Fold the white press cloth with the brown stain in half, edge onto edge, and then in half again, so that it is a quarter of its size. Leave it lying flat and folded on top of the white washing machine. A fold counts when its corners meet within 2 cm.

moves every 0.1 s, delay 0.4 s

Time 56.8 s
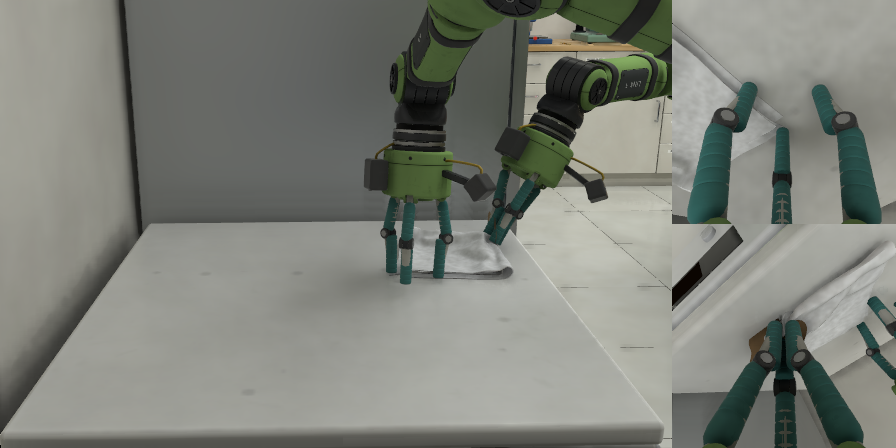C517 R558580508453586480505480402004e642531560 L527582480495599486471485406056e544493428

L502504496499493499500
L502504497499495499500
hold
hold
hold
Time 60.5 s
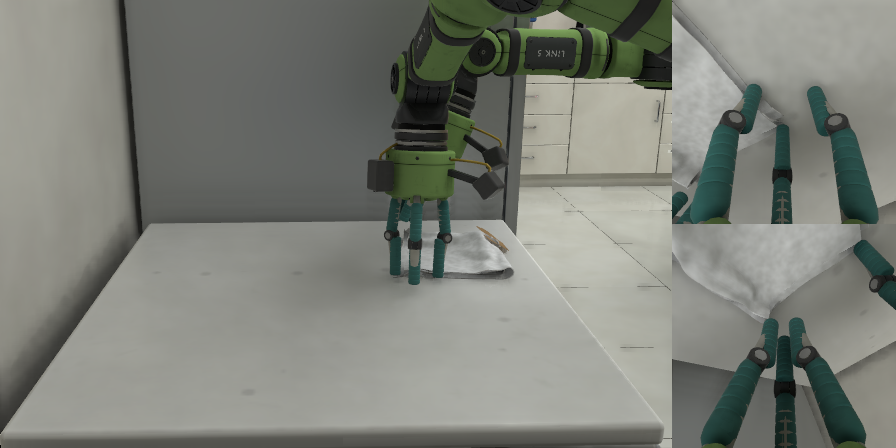C517 R527573509464593489492486401013e616522527 L528582479497599486484485402047e544492428

R499510507
R499508506
R499506504
hold
hold
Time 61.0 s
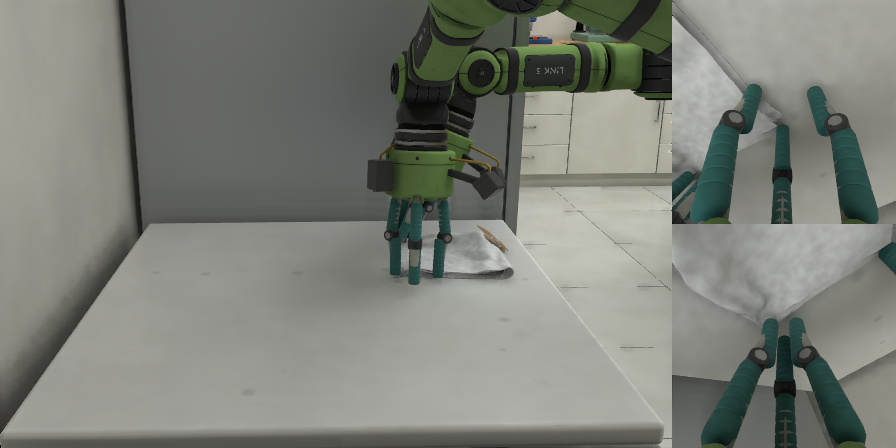C517 R527579512463592489493486401012e617526528 L528582479497599486484485402047e544492428

R500496501500500500529
R500490501 L500503498
R500480501 L500501498
R500473500 L500497498
R506468500 L500490498
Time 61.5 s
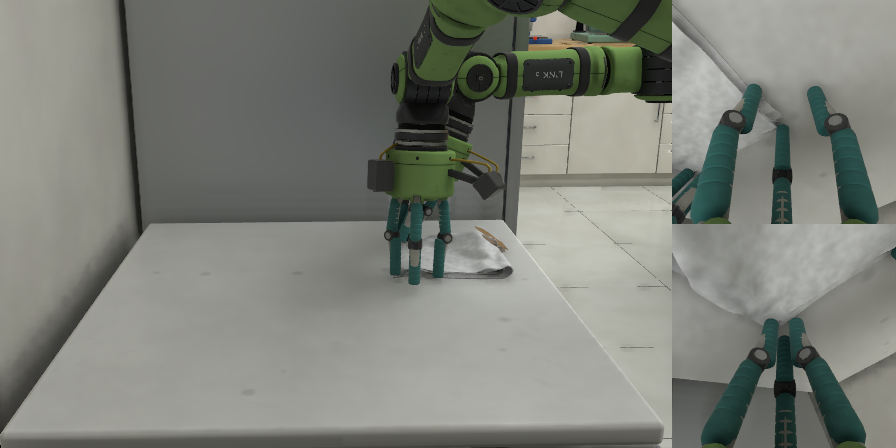C517 R527580513462592489493486401012e617527528 L528582479497599486484485402047e544492428

R514466500500500499500 L500481498
R528466500 L501471497501502499500
R540468501501500499500 L503466493503504499500e504490476
R554471501503500498500 L505463484506507498500
R563474501504501497500e533485544 L506464476508510498500
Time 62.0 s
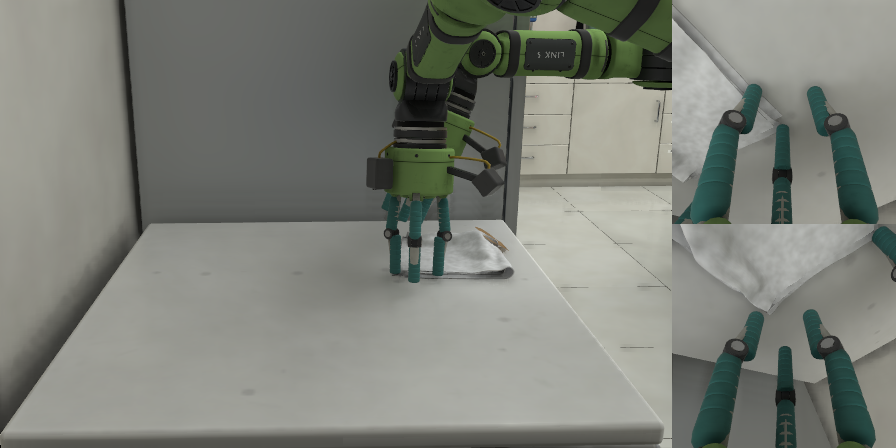C517 R528571513462592489493486401041e618523530 L528580479498599485483485403047e544492428

R568475501505501495500 L507465470510512498500
R569477501506501495500 L507467468511513498500
R561480501506501495500 L507471472510512498500
R551485501 L506477477509511498500
R532490501502500497500 L504486485
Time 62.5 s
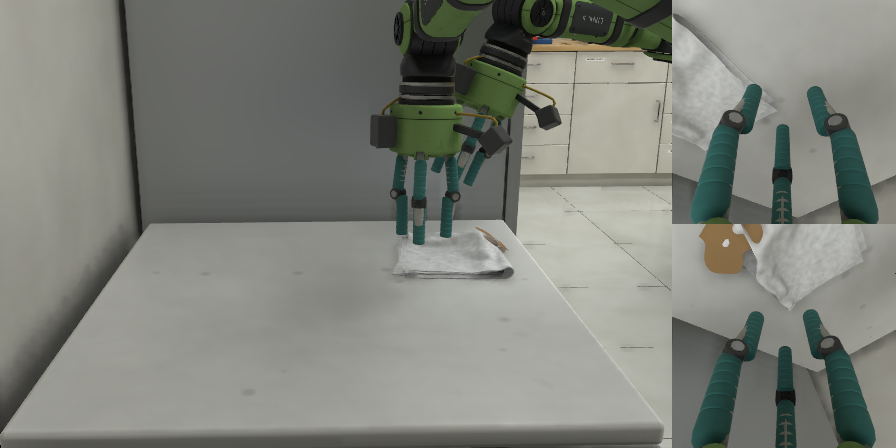C517 R547558514464593493492489401041e628515547 L529566473498600492475492404047e546488416

hold
hold
hold
hold
hold
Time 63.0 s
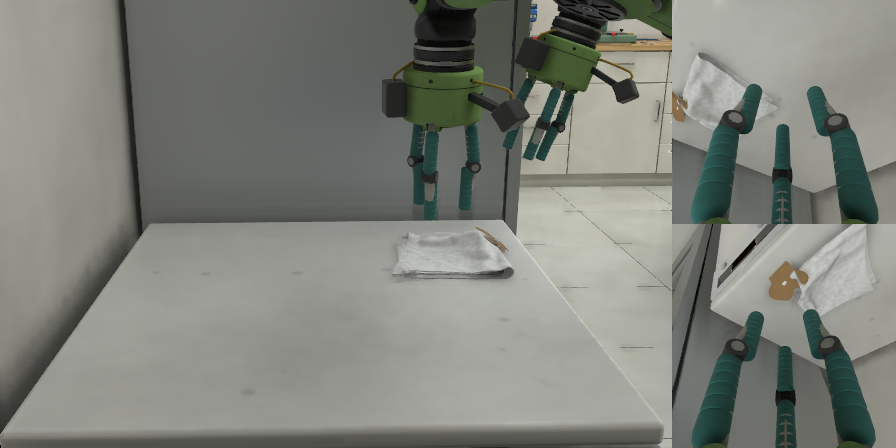C517 R569551514468595499490496401041e640509558 L532555463500600506460505408047e550492393

hold
R501500499
hold
hold
hold
hold
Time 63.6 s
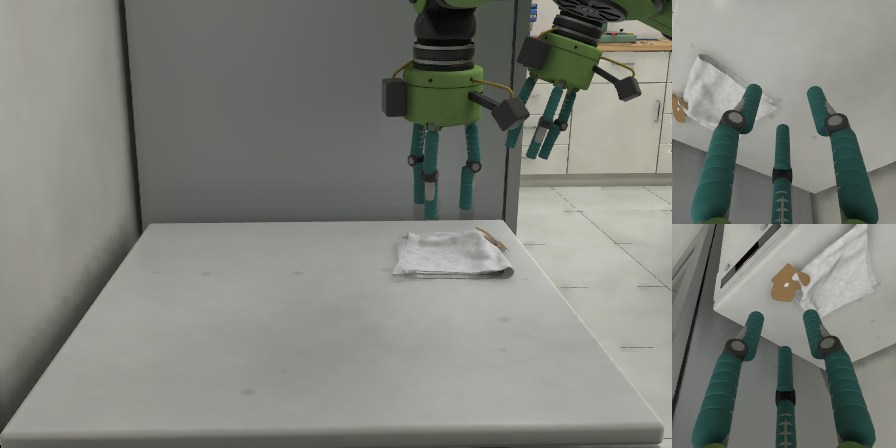C517 R569551514469595499491496401041e640509558 L532555463501600505460505408047e550492393

hold
R500500500
hold
hold
hold
hold
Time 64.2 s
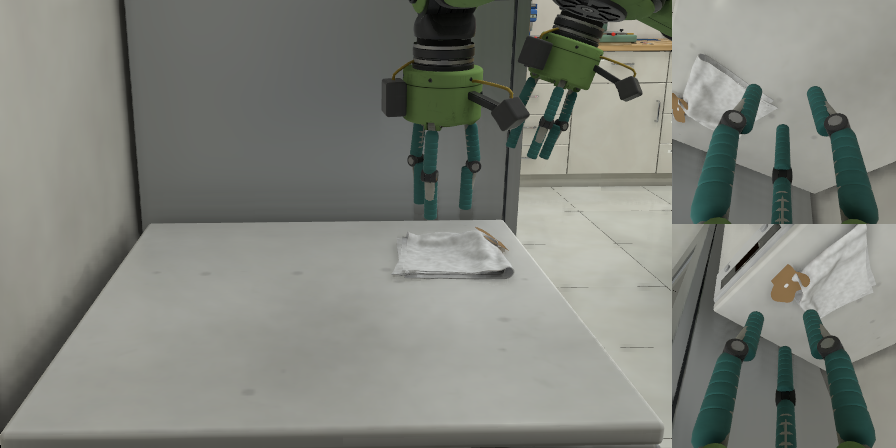C517 R569551514469595499491496401041e640509558 L532555463500600505460505408047e550492393

hold
hold
hold
hold
hold
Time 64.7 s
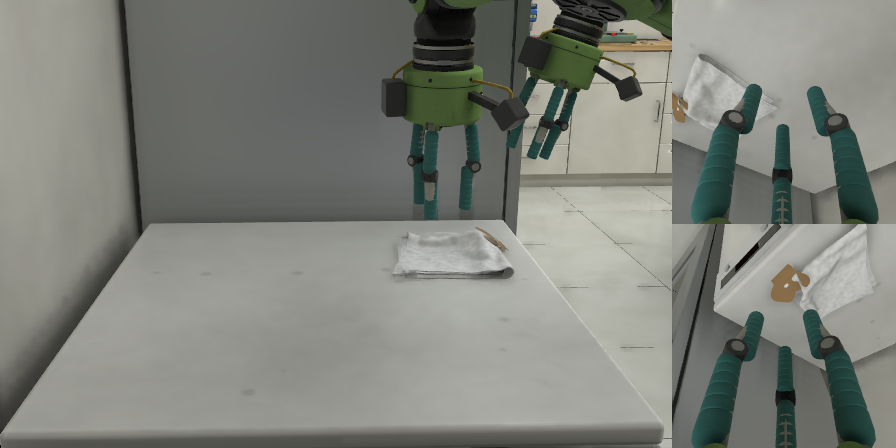C517 R569551514469595499491496401041e640509558 L532555463501600505460505408047e550492393

done
